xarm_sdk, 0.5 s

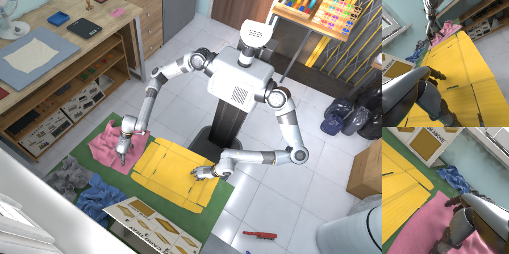R 607 -352 14, 0 0 -100, 99 14 -1, 72, tips 17 -13 122, 29 107 123, 6 44 75, -13 40 67. L 474 75 15, 0 1 -100, -47 88 1, 72, tips 17 13 122, 29 -106 123, 6 -44 75, -13 -40 67. Base. Camera 959 192 1274, -49 -23 -84, -53 84 8
right.set_servo_cartesian([606.6, -352.3, 13.6, -179.7, 0.2, 98.2])
right.set_gripper_position(637)
right.move_thumb(17.3, -13.1, 121.7)
right.move_index(29.1, 106.7, 123.1)
right.move_middle(5.6, 43.9, 75.4)
right.move_ring(-13.1, 40.2, 66.9)
left.set_servo_cartesian([473.7, 75.3, 15.0, 179.6, 0.0, -152.2])
left.set_gripper_position(634)
left.move_thumb(16.9, 13.1, 121.8)
left.move_index(29.1, -106.0, 123.5)
left.move_middle(5.6, -44.0, 75.3)
left.move_ring(-13.1, -39.9, 66.9)
base.move(0.0, 0.0, 0.0)

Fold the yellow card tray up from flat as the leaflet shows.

right.set_servo_cartesian([605.5, -352.1, 10.0, -178.8, 0.3, 98.2])
right.set_gripper_position(598)
right.move_thumb(17.4, -12.9, 121.8)
right.move_index(27.9, 96.6, 125.6)
right.move_middle(5.6, 43.9, 75.3)
right.move_ring(-13.0, 40.3, 66.8)
left.set_servo_cartesian([473.1, 76.9, 11.8, 178.9, -0.1, -152.2])
left.set_gripper_position(600)
left.move_thumb(16.8, 12.6, 122.0)
left.move_index(28.0, -99.6, 125.6)
left.move_middle(5.6, -44.0, 75.2)
left.move_ring(-13.0, -39.9, 66.8)
